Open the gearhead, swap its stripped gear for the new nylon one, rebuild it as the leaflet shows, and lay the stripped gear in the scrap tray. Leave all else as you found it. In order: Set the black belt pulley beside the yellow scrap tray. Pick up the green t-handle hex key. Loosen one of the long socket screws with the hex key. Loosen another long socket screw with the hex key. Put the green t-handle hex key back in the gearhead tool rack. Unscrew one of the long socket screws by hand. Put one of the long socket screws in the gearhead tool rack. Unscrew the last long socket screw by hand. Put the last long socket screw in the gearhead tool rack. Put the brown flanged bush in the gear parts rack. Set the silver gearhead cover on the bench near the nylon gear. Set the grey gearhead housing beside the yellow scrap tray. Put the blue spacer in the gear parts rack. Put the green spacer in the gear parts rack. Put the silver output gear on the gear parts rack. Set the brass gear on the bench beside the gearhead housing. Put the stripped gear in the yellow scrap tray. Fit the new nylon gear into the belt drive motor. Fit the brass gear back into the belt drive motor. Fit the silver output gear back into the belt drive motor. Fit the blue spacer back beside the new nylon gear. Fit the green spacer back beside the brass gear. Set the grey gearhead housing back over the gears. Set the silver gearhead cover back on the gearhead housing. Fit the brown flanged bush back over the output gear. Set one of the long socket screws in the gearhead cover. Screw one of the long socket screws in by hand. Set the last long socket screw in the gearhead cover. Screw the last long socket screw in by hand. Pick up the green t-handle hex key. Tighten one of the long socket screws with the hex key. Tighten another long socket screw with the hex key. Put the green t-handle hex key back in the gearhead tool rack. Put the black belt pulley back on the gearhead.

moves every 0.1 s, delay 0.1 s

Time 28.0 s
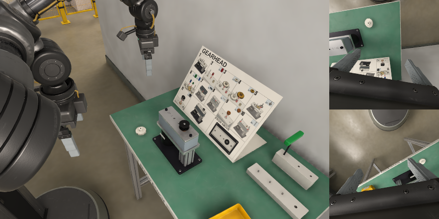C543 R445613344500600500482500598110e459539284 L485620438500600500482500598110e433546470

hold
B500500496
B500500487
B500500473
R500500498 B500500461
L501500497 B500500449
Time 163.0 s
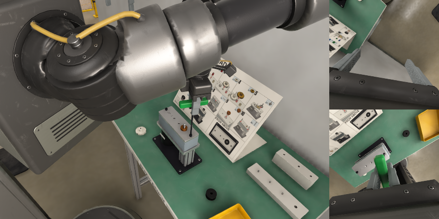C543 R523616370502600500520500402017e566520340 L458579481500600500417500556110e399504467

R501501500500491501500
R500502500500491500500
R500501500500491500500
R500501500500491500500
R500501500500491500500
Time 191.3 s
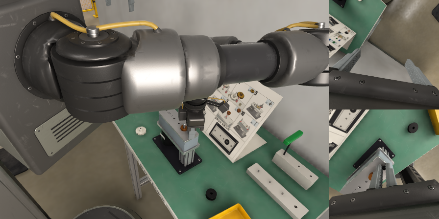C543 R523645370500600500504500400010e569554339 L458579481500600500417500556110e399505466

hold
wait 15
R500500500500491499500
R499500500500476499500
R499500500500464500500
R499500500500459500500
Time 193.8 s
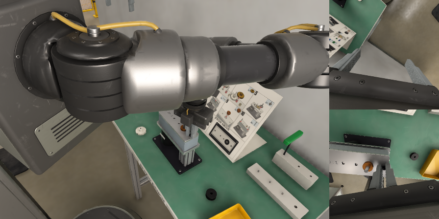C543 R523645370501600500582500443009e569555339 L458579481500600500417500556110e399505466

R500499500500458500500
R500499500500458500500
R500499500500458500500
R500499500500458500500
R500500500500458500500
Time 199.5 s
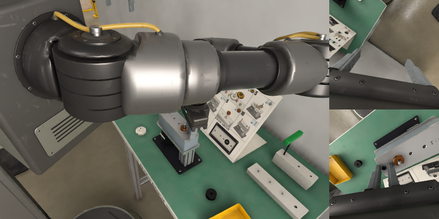C543 R523645370500600500480500598016e569558337 L458579481500600500417500556110e399505466

R500499500500533500500
R500499500500533500500
R499500500500533500500
R499500500500534500500
R500500500500534500500
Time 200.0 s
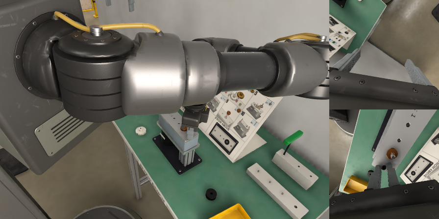C543 R523645370500600500537500593016e569559337 L458579481500600500417500556110e399505466

R500500500500533500500
R500500500500533499500
R500500500500534499500
R500500500500533500500
R500500500501534500500
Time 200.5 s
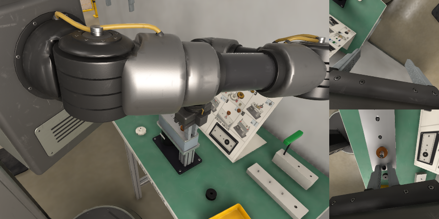C543 R523645370500600500582500557016e569559337 L458579481500600500417500556110e399505466

R500500500501534500500
R500500499500533500500
R500499500500533500500
R500499500500533500500
R500500500500533500500
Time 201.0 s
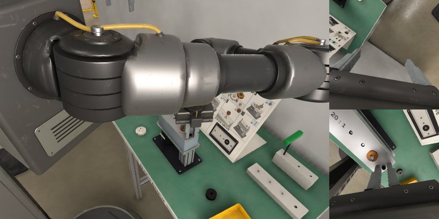C543 R523645370500600500600500502016e569560336 L458579481500600500417500556110e399505466

R500500500500533500500
R500500500500534500500
R500500500500534500500
R500500500500533500500
R499500500500534500500
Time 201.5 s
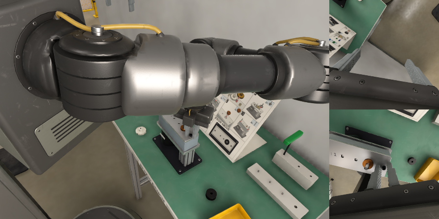C543 R523645370500600500585500447016e569560336 L458579481500600500417500556110e399505466

R499500500500534500500
R499500500500534500500
R500499500500529500500
R500500499500518500500
R500500499
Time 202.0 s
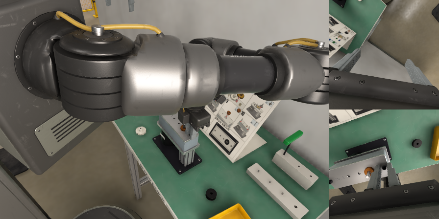C543 R523645370500600500543500410016e569561336 L458579481500600500417500556110e399505466

hold
hold
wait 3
R500500500500500500497
R500500500500500500497
hold
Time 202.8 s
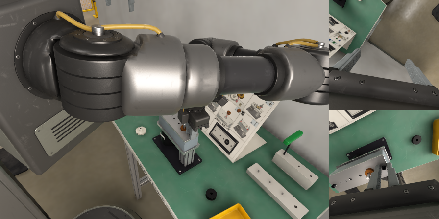C543 R523645370500600500538500407013e569561336 L458579481500600500417500556110e399505466

R500500500500500500497
hold
R500500500500500500497
hold
hold
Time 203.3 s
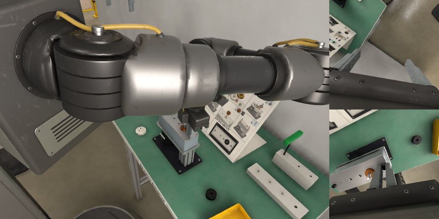C543 R523645370500600500538500407009e569561336 L458579481500600500417500556110e399505466

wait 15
R500500500500495500500
R500499500500480499500
R500499500500466499500
R500499500500459500500
R500499500500457500500
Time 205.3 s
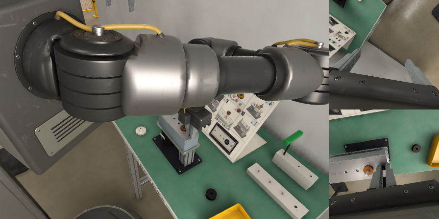C543 R523645370501600500565499424009e569561337 L458579481500600500417500556110e399505466

R500500500500457500500
R500500500500457500500
R500500500500456500500
R500500500500456500500
R500500500500457500500
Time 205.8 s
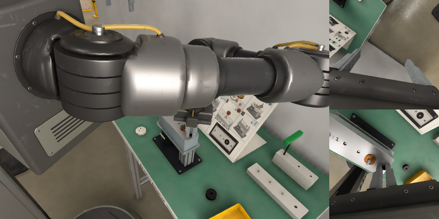C543 R523645370501600501599500489009e569562336 L458579481500600500417500556110e399505466

R500500500500457500500
R500500500500457500500
R500500500500457500500
R500500500500457500500
R500500500500457500500
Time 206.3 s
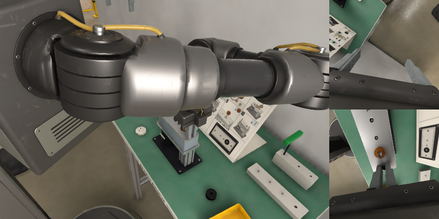C543 R523645370500600501581500559009e569563335 L458579481500600500417500556110e399505466

R500500500500457500500
R500500500500457500500
R500500500500457500500
R500500500500457500500
R500500500500456500500
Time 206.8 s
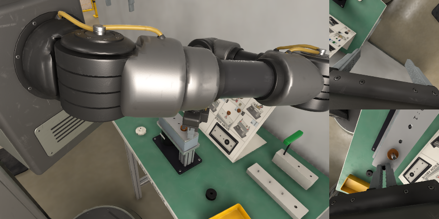C543 R523644370499600501520500598009e569563335 L458579481500600500417500556110e399505466

R500500500500456499500
R500500500500462499500
R500500500500477500500
hold
hold
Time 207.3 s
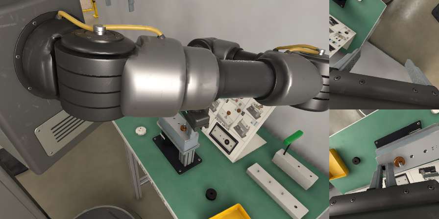C543 R523644370500600500463500593009e569564335 L458579481500600500417500556110e399505466

R500500500500500500500
hold
hold
hold
R500499500
hold
R500500500
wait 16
R500500500500500500507
hold
hold
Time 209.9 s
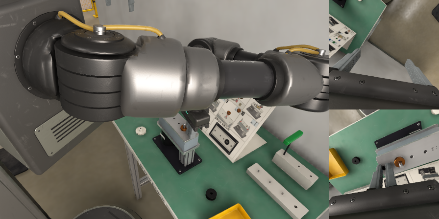C543 R523644370500600500462500593011e569564335 L458579481500600500417500556110e399505466

hold
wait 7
R500500500500504500500
R500500500500515500500
R500500500500526500500
R500500500500533500500
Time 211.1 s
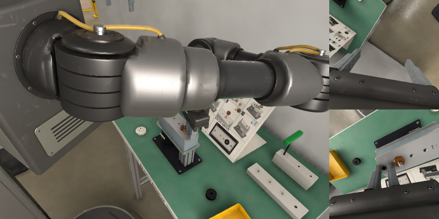C543 R523645370500600500470500595016e569564335 L458579481500600500417500556110e399505466

R499499500500534500500
R499499500500533500500
R500500500500533500500
R500500500500534500500
R500500500500534500500
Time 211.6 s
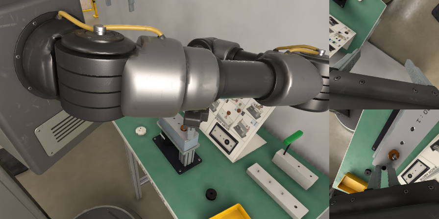C543 R523644370500600500526500596016e569564335 L458579481500600500417500556110e399505466

R500500500500533500500
R500500500500533500500
R500500499500533499500
R500500499500534499500
R500500500500533500500
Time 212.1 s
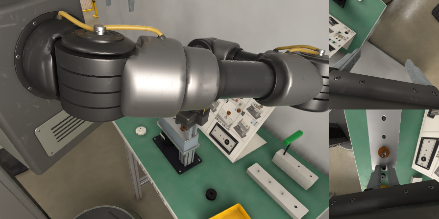C543 R523645370500600500575500566016e569564335 L458579481500600500417500556110e399505466

R500500501501533500500
R500500500501534500500
R500500500500534500500
R500499500500534500500
R500499500500534500500
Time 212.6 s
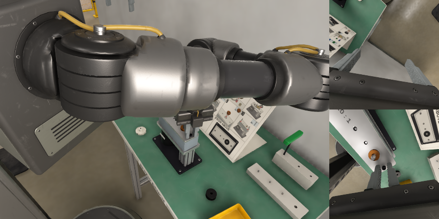C543 R523645370501600501599499514016e569564335 L458579481500600500417500556110e399505466

R499500500500533500500
R500500500500533500500
R500500500500533500500
R500500500500534500500
R500500499500533500500
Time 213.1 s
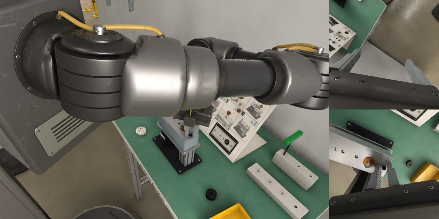C543 R523644370501600500590499457016e569563336 L458579481500600500417500556110e399505466

R499500499500533500500
R499500500500534500500
R499500500500534500500
R500500500500530500500
R500499500500518500500
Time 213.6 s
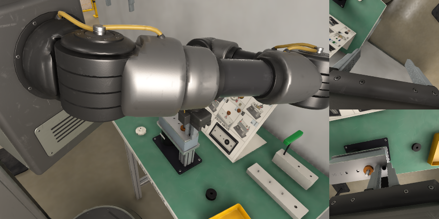C543 R523645370501600500552500414016e569563336 L458579481500600500417500556110e399505466

hold
R500500500
hold
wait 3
R500500500500500500497
R500500500500500500497
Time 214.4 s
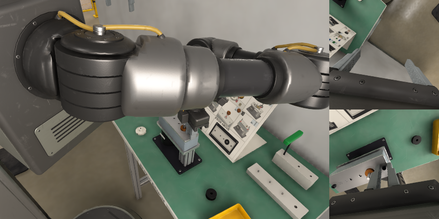C543 R523645370501600500538500407016e569563336 L458579481500600500417500556110e399505466

hold
R500499500500500500497
hold
R500500500500500500497
hold
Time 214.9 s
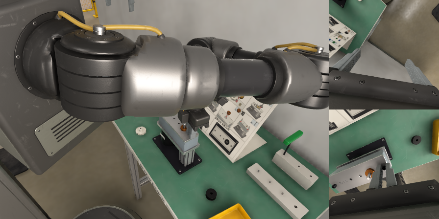C543 R523644370501600500538499407010e569563336 L458579481500600500417500556110e399505466

R500500500
hold
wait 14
R500500500500495500500
R500500500500480500500
R500500500500466500500
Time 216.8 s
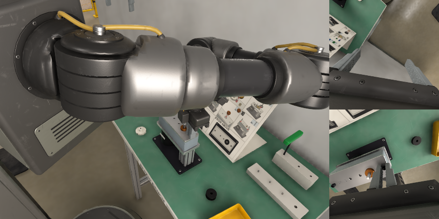C543 R523644370501600500542499409009e569563336 L458579481500600500417500556110e399505466

R500500500500458500500
R500500500500456500500
R500500500500456500500
R500500500500457500500
R500500500500457500500
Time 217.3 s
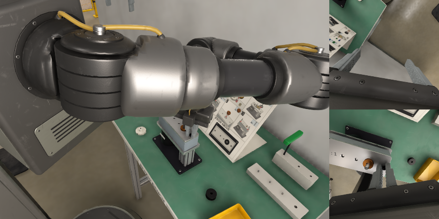C543 R523644370501600500591499460009e569563336 L458579481500600500417500556110e399505466

R500500500500457500500
R500500500500456500500
R500500500500457500500
R500500500500457500500
R500500500500457500500
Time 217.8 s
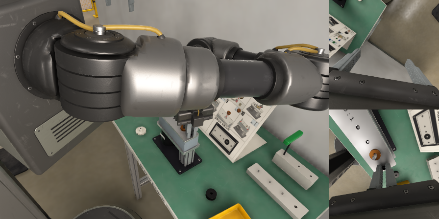C543 R523644370500600500595500532009e569564335 L458579481500600500417500556110e399505466

R500500500500457500500
R500500500500457500500
R500500500500456500500
R500500500500456500500
R500500500500457500500
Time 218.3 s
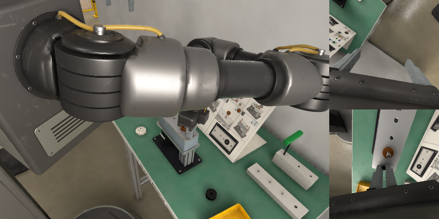C543 R523644370500600501547500588009e569564335 L458579481500600500417500556110e399505466

R500500500500457500500
R500500500500457500500
R500500500500457500500
R500500500500462500500
R500500500500477500500
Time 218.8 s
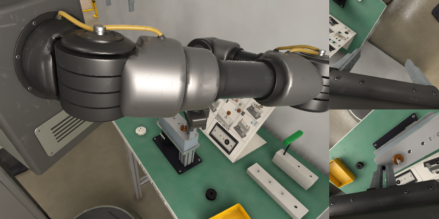C543 R523644370500600500476499597009e569564335 L458579481500600500417500556110e399505466

hold
R500500500500498500500
hold
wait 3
R500499500
Re501495502
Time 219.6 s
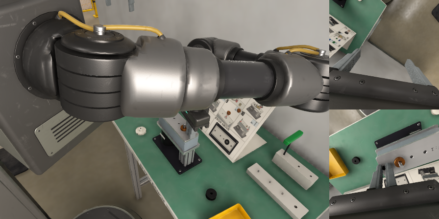C543 R523644370499600500462500592009e569564335 L458579481500600500417500556110e399505466

R500500500e500500500
hold
hold
hold
hold
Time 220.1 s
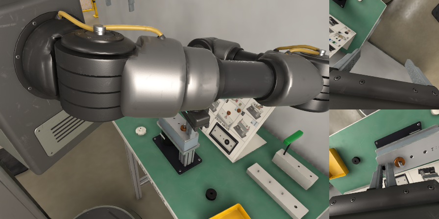C543 R523644370499600500462500593009e569564335 L458579481500600500417500556110e399505466

hold
hold
hold
hold
hold
hold
hold
hold
hold
hold
hold
hold
R500500500500500500507
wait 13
R500500500500504500500
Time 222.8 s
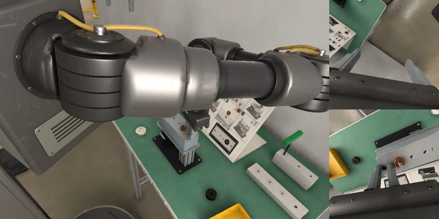C543 R523644370499600500462500593016e569564335 L458579481500600500417500556110e399505466

R500500500500515500500
R500500500500527500500
R500500500500533500500
R500500500500534500500
R500499500500533500500
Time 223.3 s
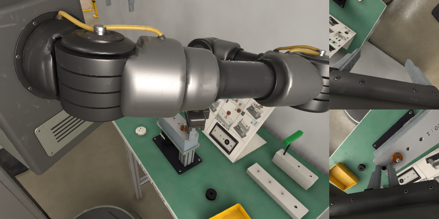C543 R523644370500600500498500600016e569564335 L458579481500600500417500556110e399505466

R500499500500533500500
R500500500500533500500
R499500500500534500500
R499500500500533500500
R500500500500533500500
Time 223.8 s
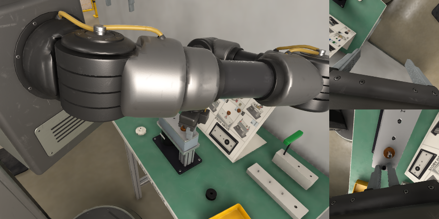C543 R523644370500600501553500585016e569564335 L458579481500600500417500556110e399505466

R500500500500533500500
R500500499500533499500
R500500499500534499500
R500500500500534500500
R500500500501534500500
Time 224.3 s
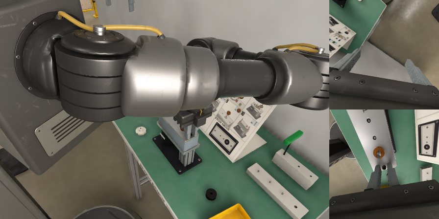C543 R523644370501600500591499542016e569563335 L458579481500600500417500556110e399505466

R500500500501533500500
R500500500500533500500
R500499500500533500500
R500499500500533500500
R500500500500534500500
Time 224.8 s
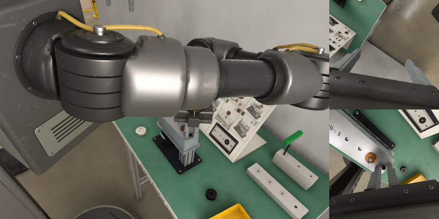C543 R523644370501600501599499486016e569563335 L458579481500600500417500556110e399505466

R500500500500534500500
R500500500500533500500
R500500500500533500500
R500500500500533500500
R499500500500533500500
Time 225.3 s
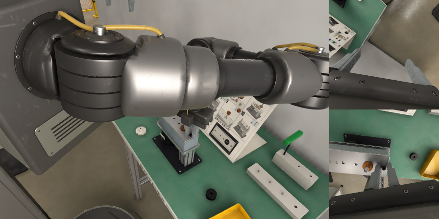C543 R523644370501600500575499434016e569563336 L458579481500600500417500556110e399505466

R499500500500534500500
R500500500500530500500
R500499500500519500500
hold
hold
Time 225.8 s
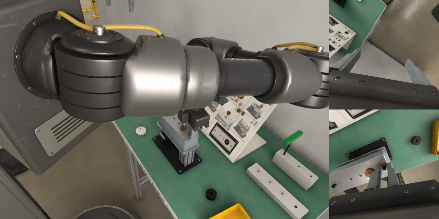C543 R523644370501600500538500407016e569563336 L458579481500600500417500556110e399505466

hold
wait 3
R500500499500500500497
R500500499500500500497
R500500500500500500497
hold
